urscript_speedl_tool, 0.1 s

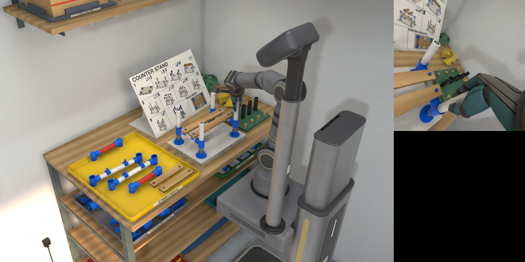R 172 932 1542, 1 100 0, 35 0 94, 12, tips 13 25 105, 18 49 106, 4 51 106. Base. Camera 1097, 0 57 82, 100 0 0

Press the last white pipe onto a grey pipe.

speedl(in_tool([0.001, 0.002, 0.024, 0.00, 0.00, 0.00]), a=5)
rq_move(255)
set_thumb([0.000, 0.000, 0.000])
set_index([0.000, 0.000, 0.000])
set_middle([0.000, 0.000, 0.000])
set_base([0.000, 0.000, 0.00])
